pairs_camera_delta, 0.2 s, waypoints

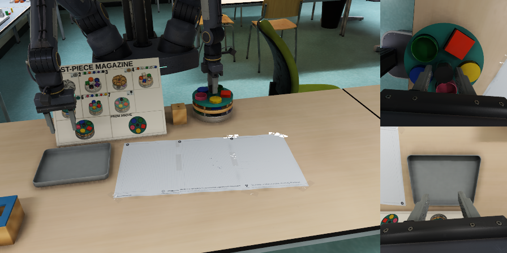R -402 3 1054, 3 85 53, -97 15 -18, 55. L 94 -161 1387, 3 85 53, 29 50 -81, 45. Base. Camera 722, -3 -85 -53

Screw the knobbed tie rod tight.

R: position x=+0 y=+0 z=+0 rotation rx=+0.0 ry=+0.0 rz=+0.1 | L: position x=+0 y=+0 z=+0 rotation rx=+0.1 ry=+0.0 rz=+0.0 | base forward=+0 left=+0 turn_left=+0.0
